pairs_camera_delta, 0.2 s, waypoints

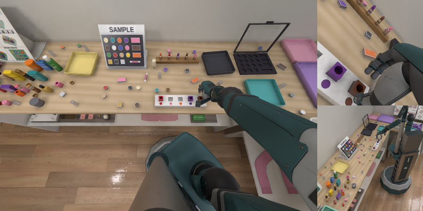R 230 -52 596, 7 37 93, 1 -93 37, 42, tips 15 18 125, 21 75 126, 4 75 125. Base. Head 52 69. Camera 606, 0 -36 -93

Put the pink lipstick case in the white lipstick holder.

position x=-38 y=-34 z=-34 rotation rx=+0.0 ry=+0.5 rz=-0.9 grip=+1 thumb thumb_x=+0 thumb_y=+0 thumb_z=+0 index index_x=+0 index_y=+0 index_z=+0 middle middle_x=+0 middle_y=+0 middle_z=+0 | base forward=+0 left=+0 turn_left=+0.0
